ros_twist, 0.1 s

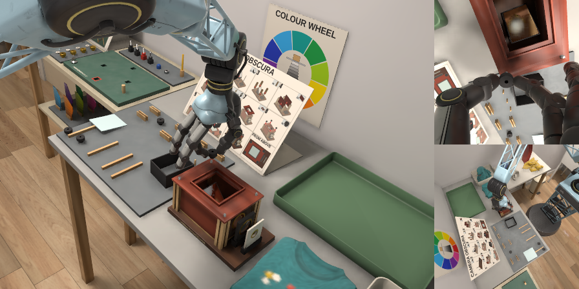R 670 -223 162, 0 0 -100, -92 39 0, 21, tips 0 -23 175, 30 99 175, 0 21 178, -30 95 176. Camera 55 -749 768, 62 52 -59, 69 -72 10

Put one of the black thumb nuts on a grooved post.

twist: {linear: {x: -0.008, y: 0.003, z: -0.019}, angular: {x: 0.00, y: 0.00, z: 0.00}}
gripper: {position: 0.006}
thumb: {thumb_x: 0.000, thumb_y: 0.000, thumb_z: 0.000}
index: {index_x: 0.000, index_y: 0.000, index_z: 0.000}
middle: {middle_x: 0.000, middle_y: 0.000, middle_z: 0.000}
ring: {ring_x: 0.000, ring_y: 0.000, ring_z: 0.000}
